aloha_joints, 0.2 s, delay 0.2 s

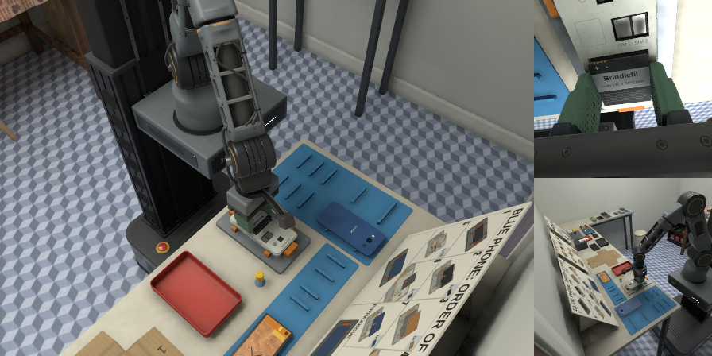R joints 27 16 125 0 39 -27, 384 -165 44, 0 0 -100, 1 -100 0, 50. Torso joints 467. Camera 769 -560 851, -42 47 -78, 76 66 -1
[0.469, 0.281, 2.175, -0.004, 0.683, -0.473, 0.53, 0.467]

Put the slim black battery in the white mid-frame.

[0.468, 0.289, 2.172, -0.004, 0.678, -0.471, 0.48, 0.467]
